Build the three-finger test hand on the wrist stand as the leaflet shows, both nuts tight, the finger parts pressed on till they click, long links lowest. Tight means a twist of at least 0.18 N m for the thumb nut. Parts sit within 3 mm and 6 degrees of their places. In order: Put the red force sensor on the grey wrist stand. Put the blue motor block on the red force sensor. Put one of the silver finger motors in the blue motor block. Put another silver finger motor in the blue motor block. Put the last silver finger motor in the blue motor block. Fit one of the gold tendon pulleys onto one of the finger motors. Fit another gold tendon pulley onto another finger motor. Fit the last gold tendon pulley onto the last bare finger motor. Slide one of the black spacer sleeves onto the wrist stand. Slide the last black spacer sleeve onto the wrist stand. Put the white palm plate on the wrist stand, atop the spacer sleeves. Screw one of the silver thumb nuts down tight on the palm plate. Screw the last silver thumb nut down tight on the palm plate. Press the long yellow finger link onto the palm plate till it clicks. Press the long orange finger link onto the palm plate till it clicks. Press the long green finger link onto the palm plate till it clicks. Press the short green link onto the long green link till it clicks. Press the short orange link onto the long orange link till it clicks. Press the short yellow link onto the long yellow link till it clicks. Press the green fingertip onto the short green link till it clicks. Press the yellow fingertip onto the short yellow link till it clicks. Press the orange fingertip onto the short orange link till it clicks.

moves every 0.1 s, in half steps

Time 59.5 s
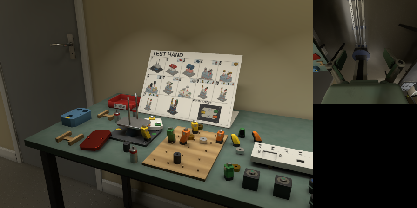C520 R439530301500600500454500411096e420479316

hold
B500500502
B501500507
B503500514
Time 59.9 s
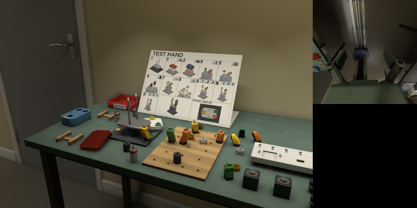C520 R441530303500600500455500410096e420479317

B505500521
B507500528
B508500535
B509499542
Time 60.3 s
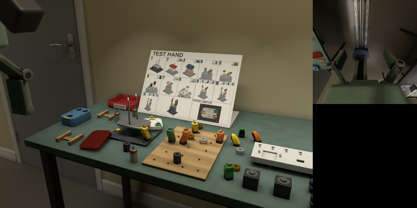C520 R453530316500600500464500407096e430479327

B511499548
B513499554
B515498559
B516497564
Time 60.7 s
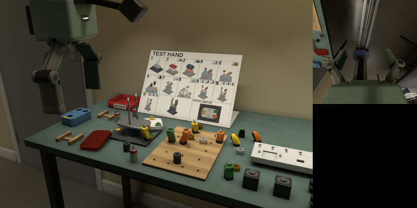C520 R472530343500600500479500402096e447479348

B517496569
B518494573
B520493577
B521492580
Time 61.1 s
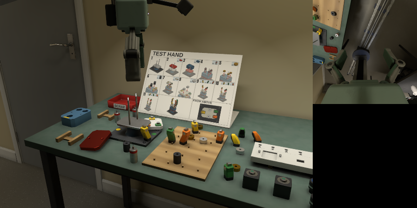C520 R490530380500600500501500400096e464479380

B521490583
B521488585
B521486586
B520485587
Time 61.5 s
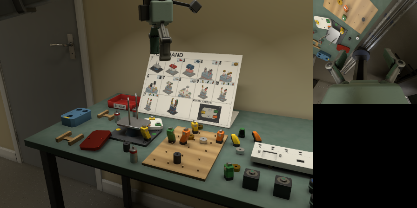C520 R500530425500600499526499403096e475479418

B519484587
B518483587
B517482586
B515482584
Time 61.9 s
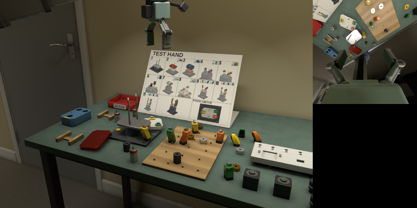C520 R498530469500600499549499413096e476479456

B513481582
B511481579
B510482576
B509483573
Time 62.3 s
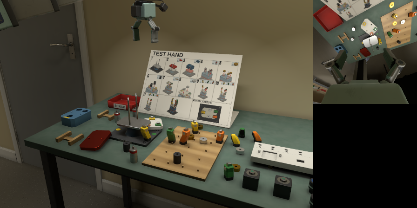C520 R485530505500600499568499426096e466479488

B507484569
B505485563
B503487558
B503488552
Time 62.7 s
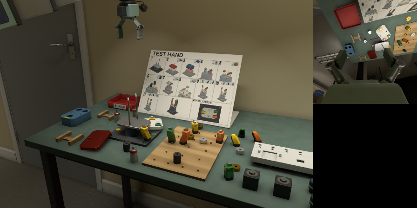C520 R468530530500600499580500440096e452479511

B502490546
B501491540
B501493534
B501494527
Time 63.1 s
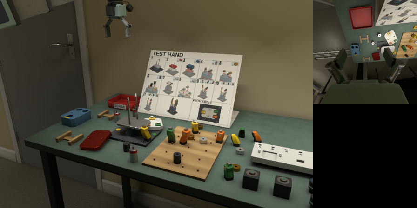C520 R455530543500600500586500449096e440479523

B500496520
B500498513
hold
hold
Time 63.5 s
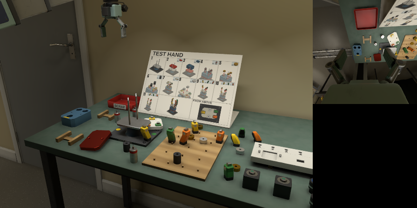C520 R451530547500600500588500452096e436479527

hold
hold
hold
R518506458
R535512417
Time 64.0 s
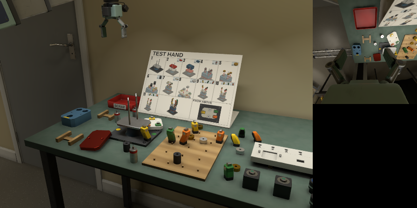C520 R452530544500600500588500452096e436479526

R548516383
R549518376500498500500
R546516375
R546514373
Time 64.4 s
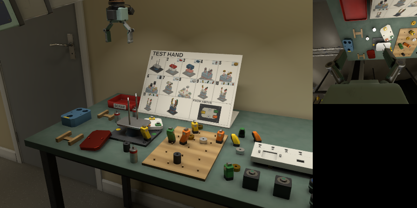C520 R461533523500600500588500453096e443482508

R544512374
R543514377
R544518379500498500500
R545522378
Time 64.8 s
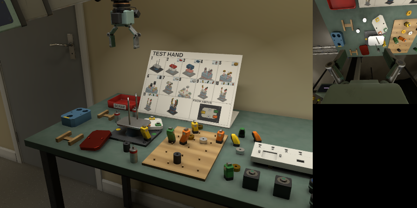C520 R468536501500600500588500453096e448484488

R547522377
R549522376497498499500
R548518375
R546514373
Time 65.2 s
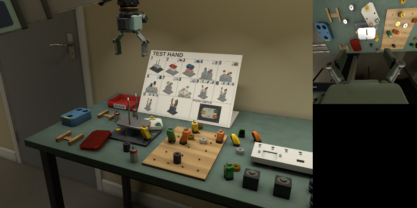C520 R476539480500600500589500454096e454487470

R546512373
R544514381
R533512417
R517506456
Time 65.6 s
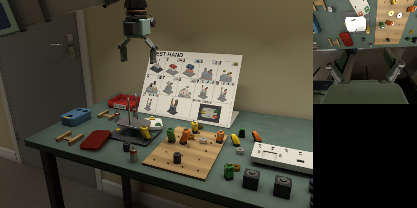C520 R483541462500600500589500454096e460489453

hold
hold
hold
R501500502
hold
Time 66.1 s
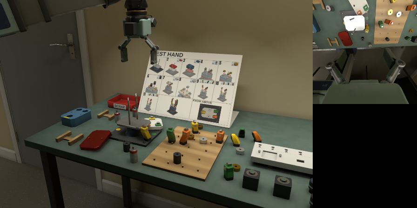C520 R483541461500600499589500454096e460489452

hold
R500490500e500490500
R500474500e500474500
R500456500e500456500
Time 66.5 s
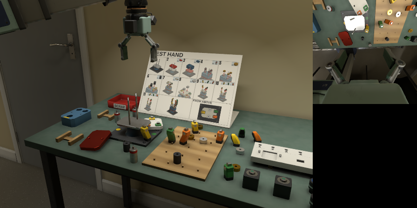C520 R483539461500600499589500454096e460488452

R500446500e500446500
R500448500e500448500
R500460500e500460500
hold
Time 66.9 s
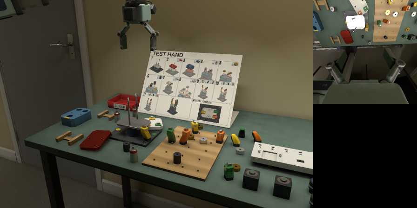C520 R483530461500600499589500454096e461479452

hold
hold
R472536505496496500500
R443574508489492500497
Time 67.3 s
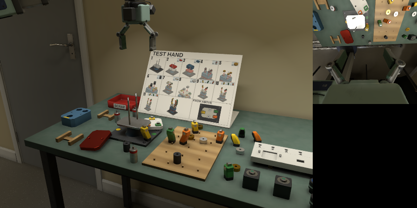C520 R481533461500600498590499455096e460479452

R418606510486490502500
R411612508484490502500
R411610508484490502500
R411608510484490502500
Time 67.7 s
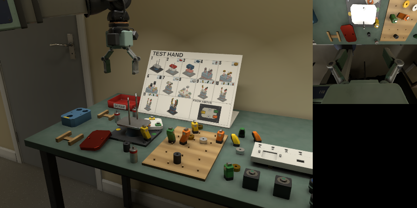C520 R466552463499599489592496461093e446495457

R412608508485490500500
R411610504486490502500
R413610503486490502500
R417610503484490504500
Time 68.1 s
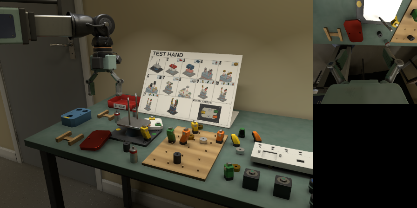C520 R451571464500598479594493467093e432512461

R427608506486492503500
R440602507490494502500
R462586507494496500500
R480568504
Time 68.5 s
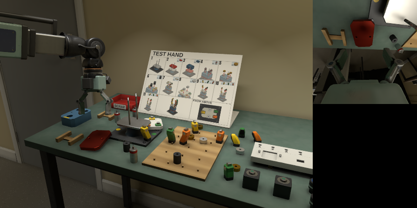C520 R442588465500596473595492471093e423527465

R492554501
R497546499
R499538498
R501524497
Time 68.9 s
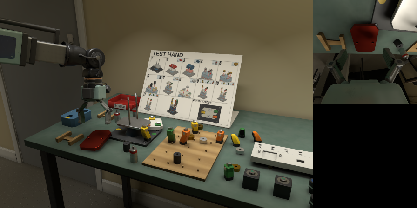C520 R441596465500596473596492471093e422534465

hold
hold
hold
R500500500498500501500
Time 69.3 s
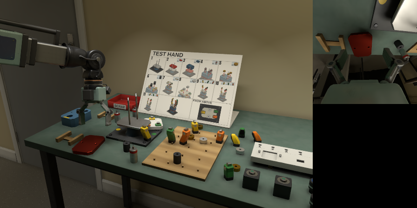C520 R441597465500596473596492471093e422535465

hold
hold
R496486495499500503500
R493476488498498505491
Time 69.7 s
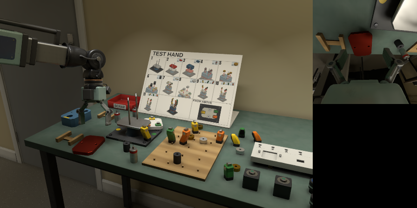C520 R441596465499596472596493471093e422535466

R485494478494496511500
R480522472489496515500
R480540472489498515500
R487536477
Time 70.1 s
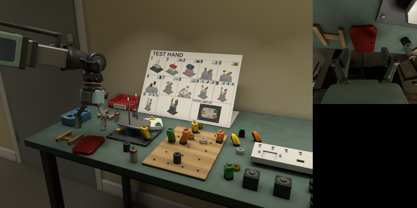C520 R438599460492594467596499474084e423537464

R492522486
hold
hold
hold
R499516498
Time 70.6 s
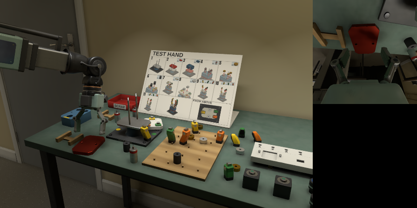C520 R437601459491594467596500473084e423540463

R499532498
R499546498
R503548501
R502540499
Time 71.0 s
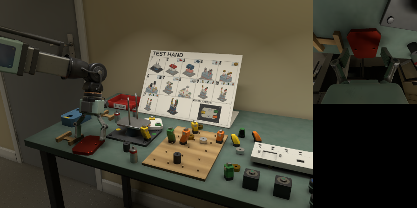C520 R437607459491594467596500473084e423545463

R502528499500498500500
R500516500
hold
hold
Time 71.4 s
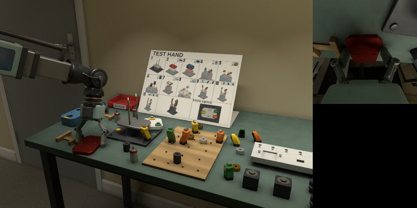C520 R437611459491594466597500474084e424548464

R500500500500500500460
R500500500500500500460
R500500500500500500460
hold
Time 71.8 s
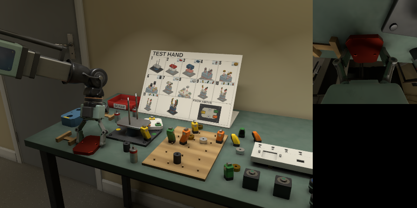C520 R437611459491594466597500474078e424548464

R500500500500500500490
R500500500500500500490
R500500500500500500490
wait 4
R499470498500502500500
R501442493501508497500
R519416477504526494500
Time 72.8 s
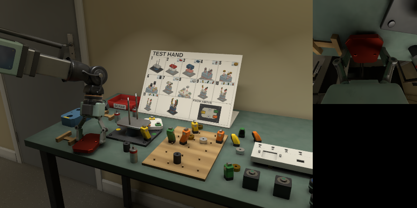C520 R437607458491594467596500473078e424545463

R541412462507546491500
R566420445511570489500
R582428436513586488500
R593432443511594491500
